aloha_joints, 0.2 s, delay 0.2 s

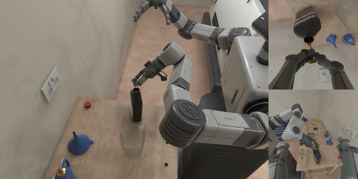R joints 64 45 -17 95 -63 90 -126, 477 -182 510, 8 92 -39, 100 -8 2, 126, tips 0 -75 146, 12 74 147, -12 74 147. L joints 116 21 -104 124 67 -88 5, 520 -10 271, 63 9 -77, 9 98 18, 0, tips 0 9 146, 12 -4 145, -12 -12 146. Torso joints 305. Camera 427 670 980, 10 -66 -74, -99 -15 0
[2.020, 0.367, -1.807, 2.157, 1.166, -1.535, 0.093, 0.00, 0.000, 0.009, 0.146, 0.012, -0.004, 0.145, -0.012, -0.012, 0.146, 1.122, 0.783, -0.291, 1.659, -1.092, 1.574, -2.196, 1.00, 0.000, -0.075, 0.146, 0.012, 0.074, 0.147, -0.012, 0.074, 0.147, 0.305]

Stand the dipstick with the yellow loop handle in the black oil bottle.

[1.997, 0.366, -1.831, 2.160, 1.131, -1.523, 0.108, 0.00, 0.000, 0.005, 0.144, 0.012, -0.004, 0.145, -0.012, -0.005, 0.144, 1.122, 0.783, -0.291, 1.659, -1.092, 1.574, -2.196, 1.00, 0.000, -0.075, 0.146, 0.012, 0.074, 0.147, -0.012, 0.074, 0.147, 0.305]
